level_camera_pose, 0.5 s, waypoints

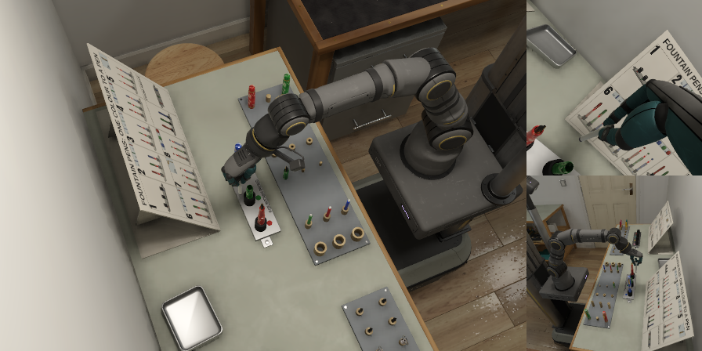R -16 1117 516, 0 100 0, -92 0 -39, 0, tips 12 30 105, 14 46 106, 5 37 55. Base. Camera 2148, 3 90 43, 100 -3 0
R496779379500600500408500461000t500500500i500500500m500500500 B500500500

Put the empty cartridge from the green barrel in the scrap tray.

R495778358488599495409487461000t502508498i501492497m500501499
